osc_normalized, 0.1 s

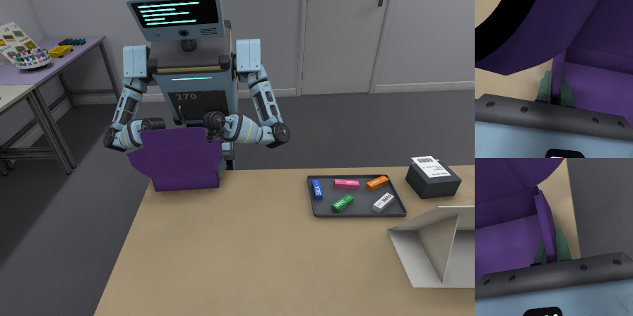R 497 -124 22, 48 1 -88, 4 -100 1, 9. L 493 115 36, 50 2 -87, 3 -100 -1, 10. Base. Camera 1389 280 782, -80 -7 -60, -4 100 -6

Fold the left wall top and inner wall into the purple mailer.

[0.000, 0.000, 0.000, 0.000, 0.000, 0.000, 1.00, 0.002, -0.002, -0.029, 0.000, 0.000, 0.000, 0.87, 0.000, 0.000, 0.000]
